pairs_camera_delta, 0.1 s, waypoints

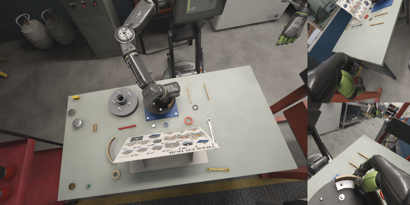R 102 -70 893, 10 13 99, 94 -33 -5, 0, tips 15 40 123, 24 52 126, 6 54 125, -10 43 56, -22 42 51. L 694 -334 877, 12 39 91, 54 -80 28, 8, tips 18 -31 106, 18 -63 108, 7 -43 74, -10 -40 66, -22 -39 60. Base. Camera 1761, -11 -40 -91

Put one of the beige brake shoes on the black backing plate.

R: position x=+0 y=+1 z=+2 rotation rx=+0.0 ry=-0.1 rz=+0.1 grip=+1 thumb thumb_x=+12 thumb_y=+46 thumb_z=-33 index index_x=-9 index_y=-30 index_z=-18 middle middle_x=-2 middle_y=-24 middle_z=-17 ring ring_x=+0 ring_y=+0 ring_z=+0 little little_x=+0 little_y=+0 little_z=+0 | L: position x=+0 y=+0 z=+0 grip=-1 thumb thumb_x=+0 thumb_y=-1 thumb_z=-1 index index_x=+0 index_y=+1 index_z=+0 middle middle_x=+0 middle_y=+0 middle_z=+0 ring ring_x=+0 ring_y=+0 ring_z=+0 little little_x=+0 little_y=+0 little_z=-1 | base forward=+0 left=+0 turn_left=+0.0
